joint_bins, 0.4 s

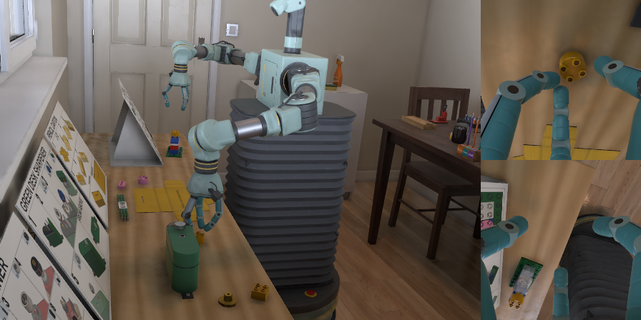R joints 97 77 -92 119 -127 115 16, 385 -408 154, 2 -4 -100, -98 21 -2, 76, tips 0 -46 147, 39 23 146, -40 23 147. L joints 77 72 -87 63 -118 95 0, 447 629 42, 0 1 -100, 79 61 0, 29, tips 0 46 147, 9 -5 147, -9 -5 147. Torso joints 252. Base. Camera 686 1840 598, -25 -92 -29, -97 24 7

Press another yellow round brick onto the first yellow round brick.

128 128 128 128 128 128 128 137 128 128 128 128 128 128 128 128 128 124 127 129 127 130 124 129 51 128 128 128 128 128 128 128 128 128 128 128 128 128
